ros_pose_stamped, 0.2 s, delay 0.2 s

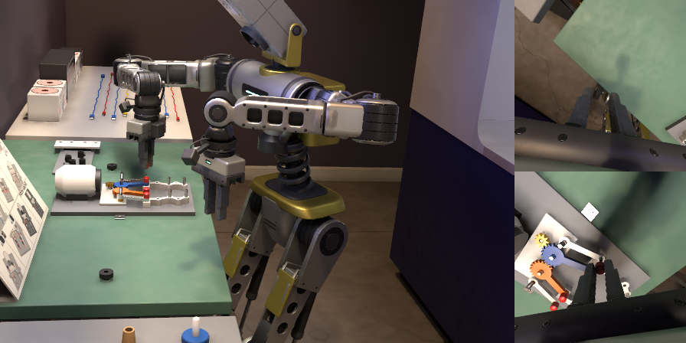R 342 -140 978, 0 0 -100, -86 -52 0, 14. L 401 320 1032, 0 0 -100, 14 -99 0, 26. Base. Camera 1033 1367 1547, -54 -78 -33, -83 55 7
right_pose: {position: {x: 0.3416, y: -0.1402, z: 0.9779}, orientation: {x: -0.871, y: 0.491, z: 0.000, w: 0.000}}
right_gripper: {position: 0.0141}
left_pose: {position: {x: 0.4011, y: 0.3199, z: 1.0318}, orientation: {x: 0.998, y: 0.069, z: -0.002, w: 0.001}}
left_gripper: {position: 0.0261}
base: {forward: 0.0000, left: 0.0000, turn_left: 0.000}

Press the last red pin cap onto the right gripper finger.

right_pose: {position: {x: 0.3410, y: -0.1405, z: 0.9721}, orientation: {x: -0.871, y: 0.490, z: 0.000, w: 0.000}}
right_gripper: {position: 0.0068}
left_pose: {position: {x: 0.4003, y: 0.3202, z: 1.0318}, orientation: {x: 0.998, y: 0.069, z: -0.001, w: 0.001}}
